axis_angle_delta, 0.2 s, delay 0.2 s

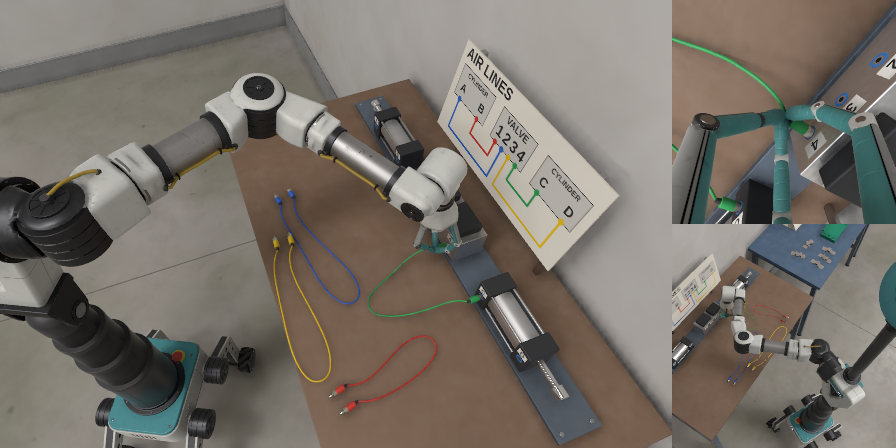R 264 -828 56, 6 -11 -99, 56 -82 13, 0, tips 0 -4 199, 8 4 199, -4 -1 197. Base. Camera -313 -688 968, 56 10 -82, 11 -99 -4

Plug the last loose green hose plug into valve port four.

position: -0.1 0.2 -0.1; rotation: -0.84 -0.22 -0.49 0.1; thumb: 0.0 0.7 -0.2; index: -0.9 -0.5 -0.3; middle: 0.6 0.0 -0.1
base: 0.0 0.0 0.0
